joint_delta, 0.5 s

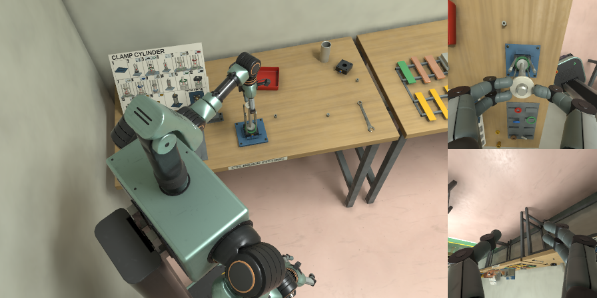R joints -46 -1 122 9 -46 -108, 284 -208 946, 51 12 -85, -23 97 0, 70, tips 0 -44 145, 12 43 147, -12 43 147. L joints 33 17 67 15 -101 53, 576 379 1051, 0 0 -100, -51 -86 0, 30, tips 0 25 130, 12 -22 131, -12 -23 130. Torso joints 943. Base. Camera -69 -425 2317, 28 47 -84, 77 -63 -9

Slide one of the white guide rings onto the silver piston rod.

R500500500500500500499t500501500i500500500m500500500 L497497489498515498496t500497499i500502500m500502500 B500500500
